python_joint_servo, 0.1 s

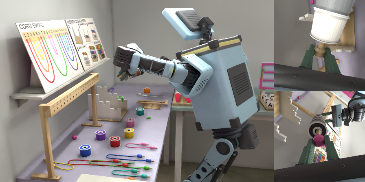R joints 70 24 -36 87 -62 61 166, 544 -19 299, -1 100 -5, -71 3 70, 25. L joints 139 52 -112 123 -116 72 -10, 538 240 283, 66 6 -75, -75 -4 -66, 24. Torso joints 456. Base. Camera -644 1406 685, 64 -71 -29, -75 -66 -2
right.servo_j([1.230, 0.426, -0.633, 1.526, -1.075, 1.057, 2.900])
right.gripper.move(0.025)
left.servo_j([2.429, 0.904, -1.952, 2.140, -2.025, 1.250, -0.179])
left.gripper.move(0.024)
torso.move(0.456)
base.move(0.000, 0.000, 0.000)

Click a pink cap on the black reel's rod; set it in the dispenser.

right.servo_j([1.228, 0.411, -0.644, 1.521, -1.083, 1.045, 2.896])
right.gripper.move(0.000)
left.servo_j([2.429, 0.907, -1.951, 2.141, -2.025, 1.246, -0.178])
left.gripper.move(0.000)
